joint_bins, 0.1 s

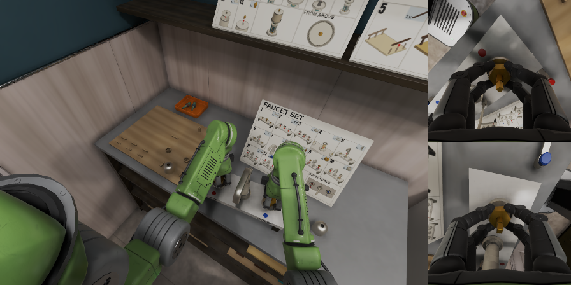R joints -20 3 34 77 62 -151 -104, 491 -52 902, 0 0 -100, -99 -11 0, 15, tips 19 -15 147, 18 15 146, -18 15 146, -18 -14 146. L joints -7 -12 69 46 133 130 -3, 511 150 902, 0 0 -100, 79 61 0, 14, tips 19 15 146, 18 -15 146, -18 -15 146, -18 15 146. Torso joints 757. Base. Head 20 49. Camera 108 27 1601, 62 22 -75, 34 -94 0

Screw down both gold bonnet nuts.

128 125 136 121 124 132 163 0 128 128 128 128 128 128 128 128 128 128 128 128 128 126 133 123 130 125 89 0 128 128 128 128 128 128 128 128 128 128 128 128 128 128 128 128 128 128
